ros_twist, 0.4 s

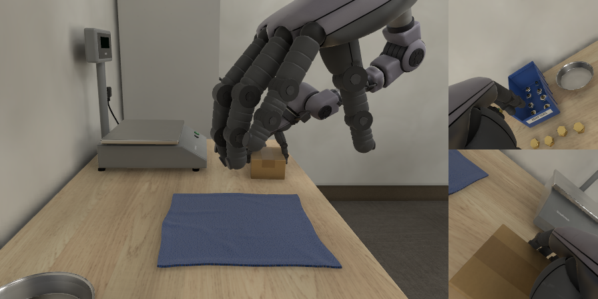R 244 -380 41, 0 0 -100, 97 -25 0, 96, tips 17 -6 123, 26 107 121, 5 104 125, -16 104 122, -40 105 101. L 497 362 298, 0 0 -100, -100 0 0, 96, tips 15 12 123, 26 -105 124, 5 -106 125, -16 -106 122, -40 -102 103. Base. Camera 619 617 367, -22 -94 -27, -97 22 2

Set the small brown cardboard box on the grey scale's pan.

right_twist: {linear: {x: 0.024, y: -0.015, z: 0.208}, angular: {x: -0.01, y: 0.00, z: -0.02}}
right_gripper: {position: 0.082}
right_thumb: {thumb_x: -0.002, thumb_y: 0.002, thumb_z: 0.000}
right_index: {index_x: 0.003, index_y: 0.003, index_z: 0.000}
right_middle: {middle_x: 0.000, middle_y: 0.000, middle_z: 0.000}
right_ring: {ring_x: 0.000, ring_y: 0.000, ring_z: 0.000}
right_little: {little_x: 0.000, little_y: 0.002, little_z: 0.000}
left_twist: {linear: {x: 0.000, y: 0.000, z: 0.000}, angular: {x: 0.00, y: 0.00, z: 0.00}}
left_gripper: {position: 0.096}
left_thumb: {thumb_x: 0.000, thumb_y: 0.000, thumb_z: 0.000}
left_index: {index_x: 0.000, index_y: 0.000, index_z: 0.000}
left_middle: {middle_x: 0.000, middle_y: 0.000, middle_z: 0.000}
left_ring: {ring_x: 0.000, ring_y: 0.000, ring_z: 0.000}
left_little: {little_x: 0.000, little_y: 0.000, little_z: 0.000}
cmd_vel: {linear: {x: 0.000, y: 0.000}, angular: {z: 0.000}}
